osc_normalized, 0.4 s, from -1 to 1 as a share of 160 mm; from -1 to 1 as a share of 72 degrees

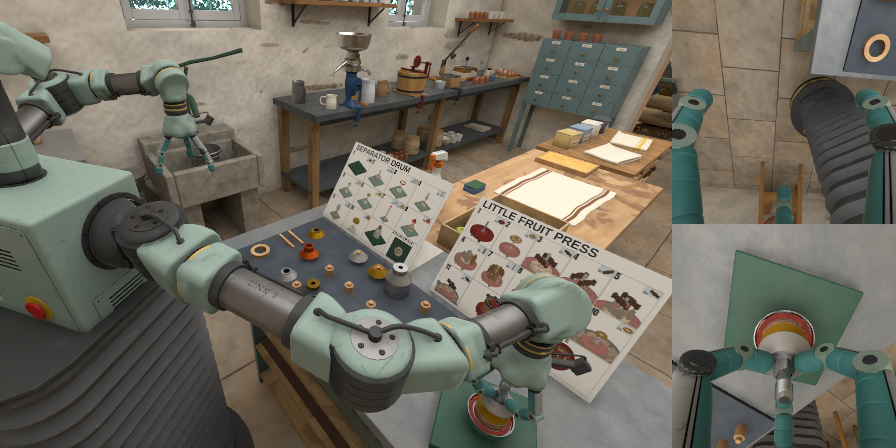R 120 -804 967, 0 -1 -100, -92 39 -1, 22, tips 0 -19 133, 17 10 132, -16 9 132. L 496 90 1125, 0 0 -100, 0 -100 0, 142, tips 0 82 147, 71 -41 147, -71 -41 147. Base. Camera -293 -593 1550, 81 22 -55, 28 -96 4

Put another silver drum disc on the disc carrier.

[0.001, 0.003, -0.064, 0.000, 0.000, 0.000, 0.90, 0.000, 0.000, 0.000, 0.000, 0.000, 0.000, 0.000, 0.000, 0.000, 0.000, 0.000, 0.000, 0.000, 0.000, 0.000, -1.00, 0.000, 0.000, 0.000, 0.000, 0.000, 0.000, 0.000, 0.000, 0.000, 0.000, 0.000, 0.000]
